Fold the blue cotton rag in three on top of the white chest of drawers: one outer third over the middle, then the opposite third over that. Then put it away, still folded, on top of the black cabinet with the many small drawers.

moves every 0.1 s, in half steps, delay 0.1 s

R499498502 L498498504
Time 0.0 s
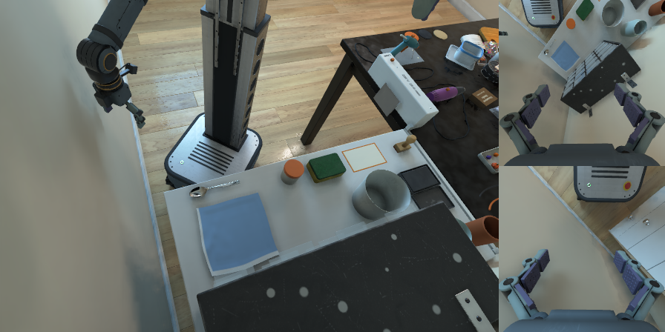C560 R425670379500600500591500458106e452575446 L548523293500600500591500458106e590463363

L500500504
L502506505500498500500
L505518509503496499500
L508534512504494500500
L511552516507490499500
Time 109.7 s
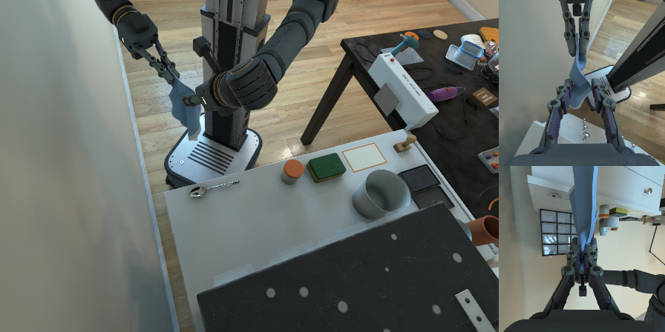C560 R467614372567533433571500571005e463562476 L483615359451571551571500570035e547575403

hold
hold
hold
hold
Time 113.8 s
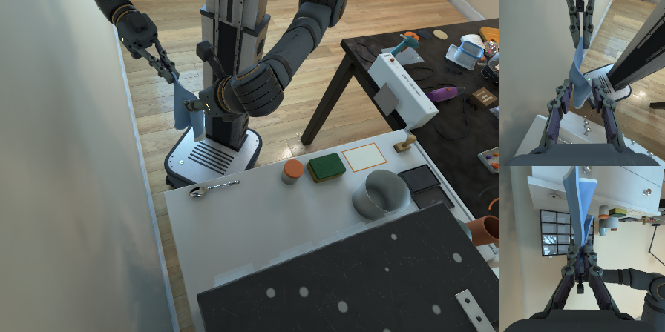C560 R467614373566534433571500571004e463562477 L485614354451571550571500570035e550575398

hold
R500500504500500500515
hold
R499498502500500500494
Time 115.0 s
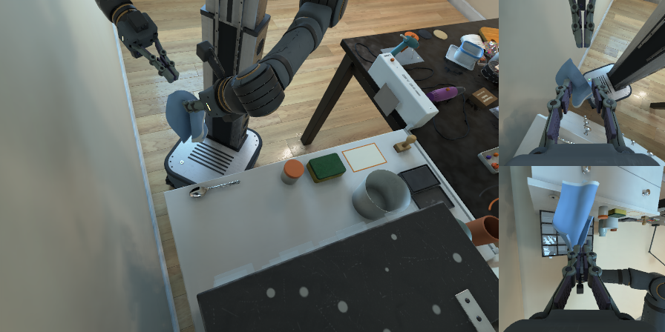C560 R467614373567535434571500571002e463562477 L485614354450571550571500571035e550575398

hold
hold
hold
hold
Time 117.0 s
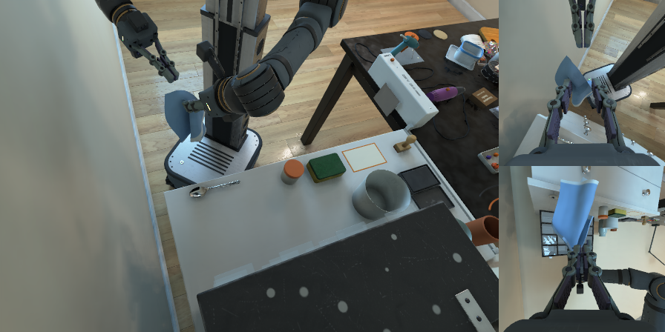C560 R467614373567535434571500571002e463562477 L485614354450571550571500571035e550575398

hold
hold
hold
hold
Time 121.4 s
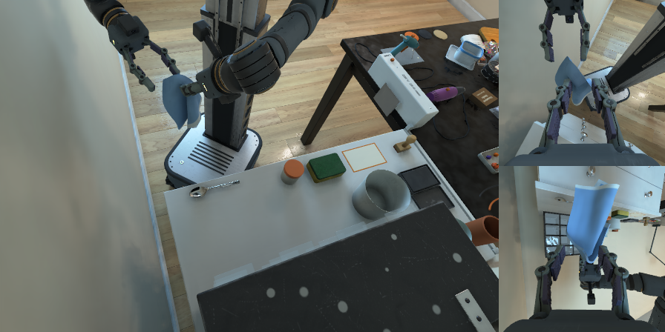C560 R462615371567535434571500571059e457565476 L482610362450571550571500571035e547575406

L491500511
L494498508
R502498501
L498498504
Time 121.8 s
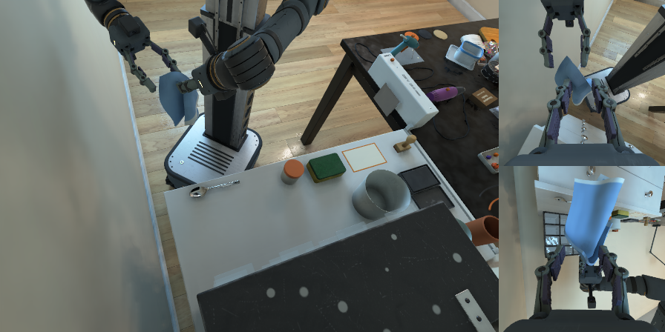C560 R463615370567535434571500571059e458565475 L480610364451571550571500571035e544575409

hold
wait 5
R502500501498500499486
R502502501498500499474
R504502502
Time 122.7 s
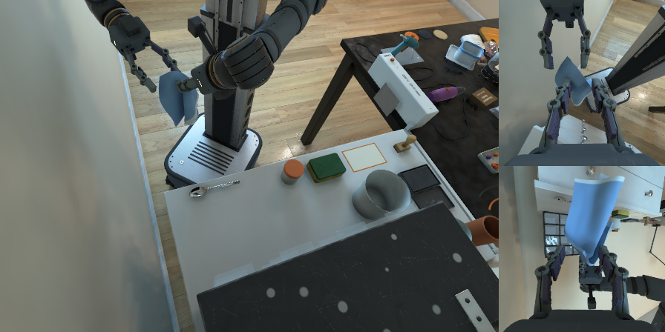C560 R463615370567534434571500571059e458565475 L480610364450571550571500571035e543575409

R503502503500500500465
R505502504
R504502506500500500483
hold
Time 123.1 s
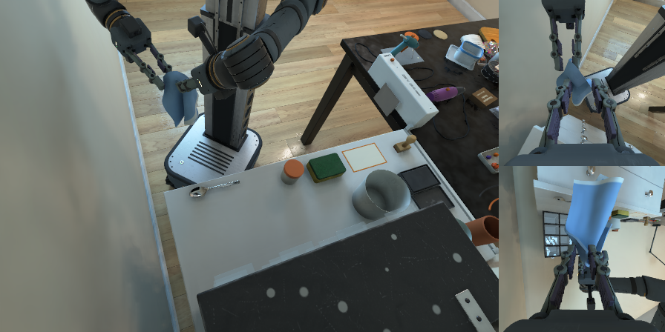C560 R464616370567534434571500571021e459565475 L480610364450571550571500571035e543575409

hold
hold
R501498503500500500495
R501498503500500500495
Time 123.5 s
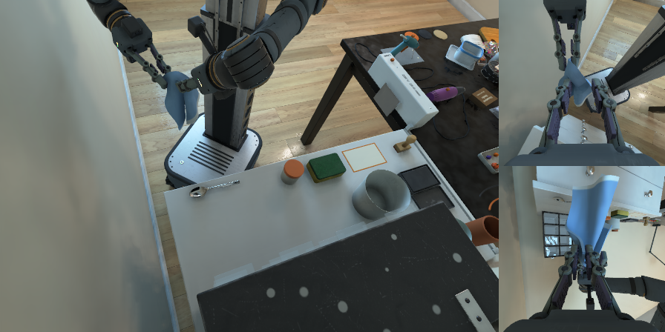C560 R464616371567534434571500571011e459564475 L480610364450571550571500571035e543575409

R503498503
hold
hold
hold
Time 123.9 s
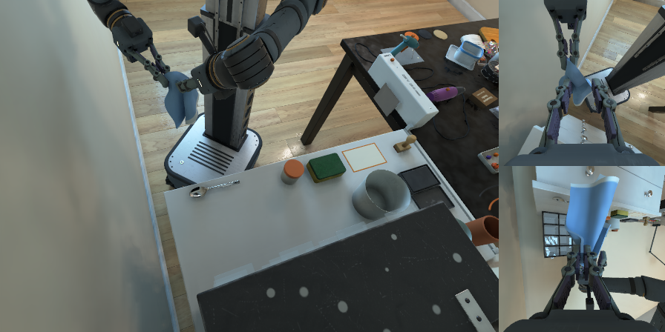C560 R464616371567534434571500571004e459564476 L480610364450571550571500571035e543575409

hold
hold
hold
hold
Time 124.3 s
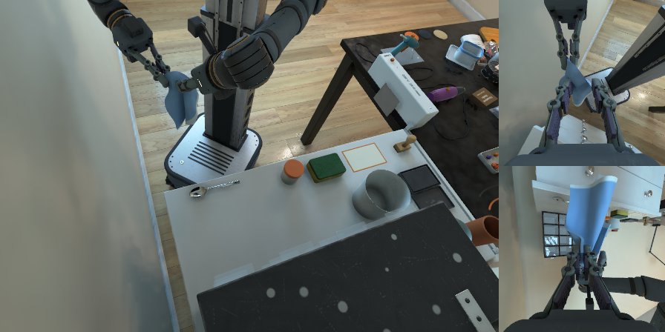C560 R464616371567534434571500571004e459564476 L480610364450571550571500571035e543575409

hold
hold
hold
hold
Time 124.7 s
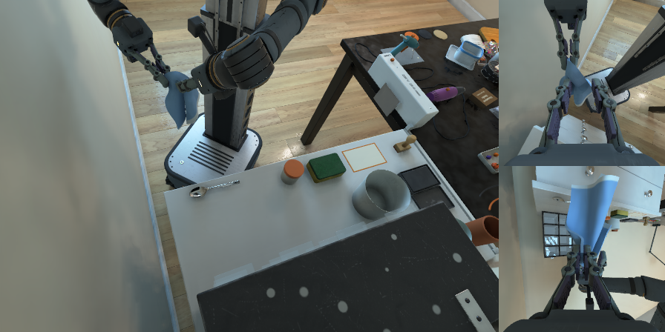C560 R464616371567534434571500571004e459564476 L480610364450571550571500571035e543575409

hold
hold
hold
hold
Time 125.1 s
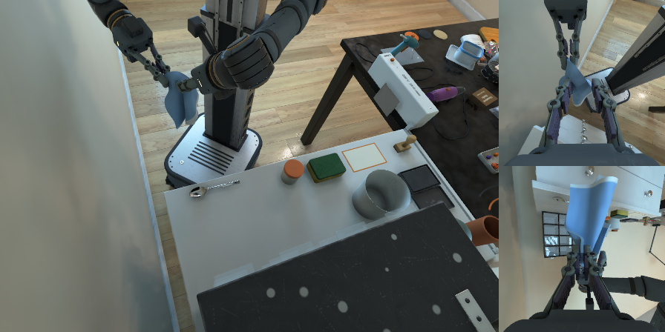C560 R464616371567534434571500571004e459564476 L480610364450571550571500571035e543575409

hold
hold
hold
hold
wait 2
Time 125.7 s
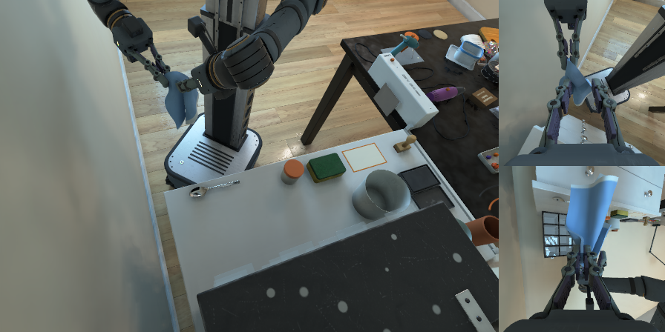C560 R464616371567534434571500571004e459564476 L480610364450571550571500571035e543575409

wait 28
R501500503
hold
hold
R502498501
hold
hold
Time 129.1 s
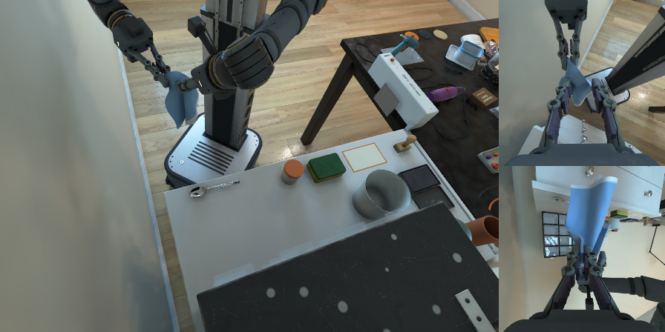C560 R464616371567534434571500571004e459564476 L480610364450571550571500571035e543575409

hold
hold
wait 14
R499498502500500500509
hold
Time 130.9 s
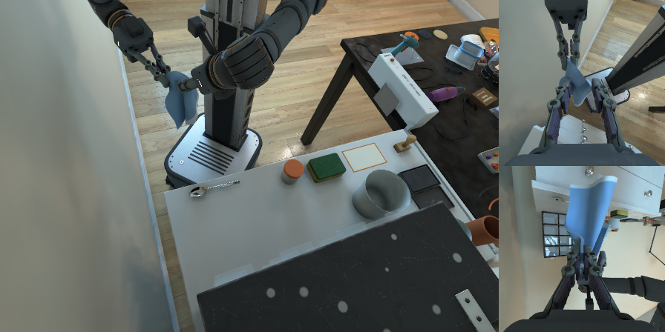C560 R465616371567534434571500571004e459564476 L480610364450571550571500571035e543575409

hold
hold
R501500503499500502493
R501500503499500502494
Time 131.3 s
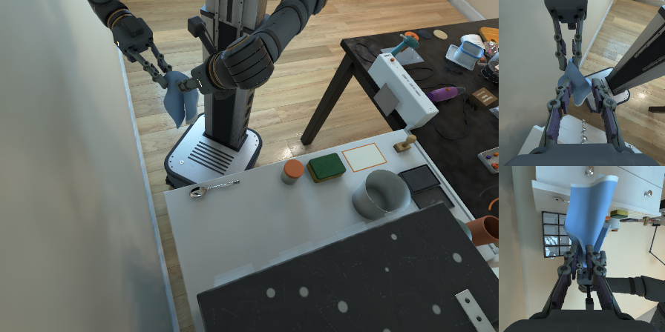C560 R464616371567534434571500571013e459564476 L480610364450571550571500571035e543575409

R502500501500500500494
R502498501500500500495
hold
R499498502
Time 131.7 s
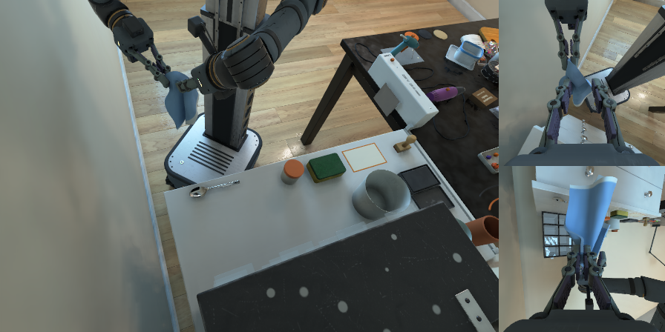C560 R465616371567534434571500571003e460564476 L480610364450571550571500571035e543575409

hold
hold
hold
hold
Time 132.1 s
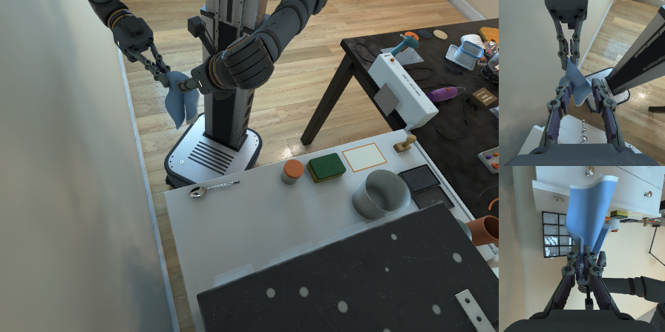C560 R465616371567534434571500571003e460564476 L480610364450571550571500571035e543575409

hold
hold
hold
hold
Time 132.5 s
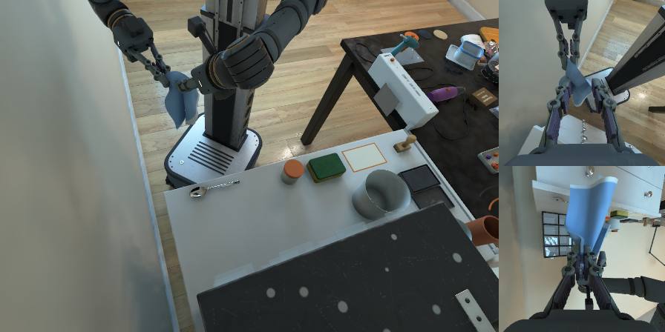C560 R465616371567534434571500571003e460564476 L480610364450571550571500571035e543575409

hold
hold
hold
hold
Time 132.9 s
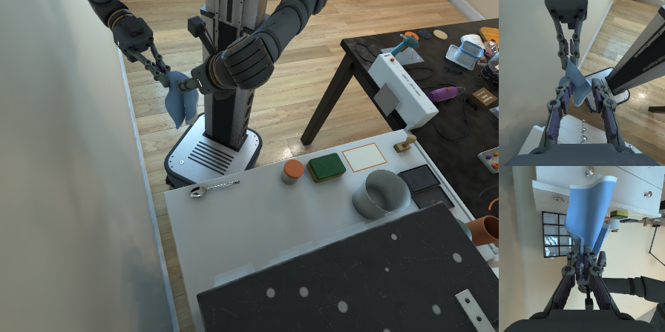C560 R465616371567534434571500571003e460564476 L480610364450571550571500571035e543575409

hold
hold
hold
hold
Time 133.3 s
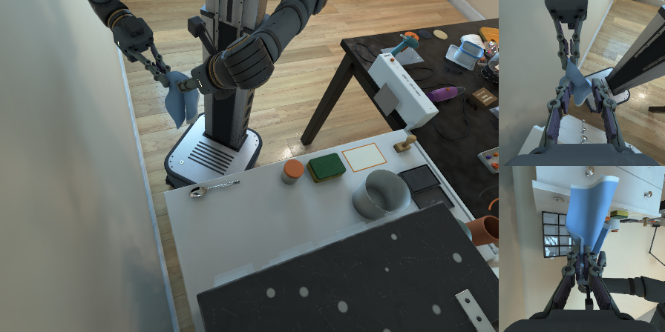C560 R465616371567534434571500571003e460564476 L480610364450571550571500571035e543575409

hold
hold
hold
hold
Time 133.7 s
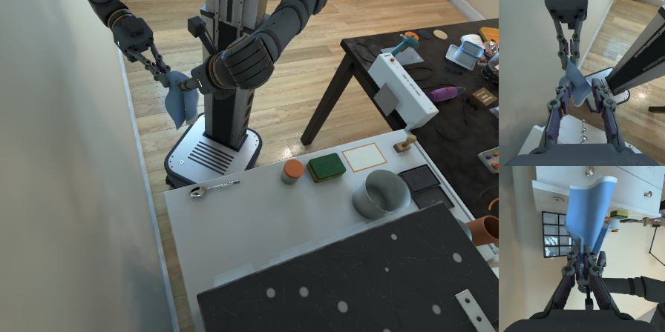C560 R465616371567534434571500571003e460564476 L480610364450571550571500571035e543575409

hold
hold
hold
hold
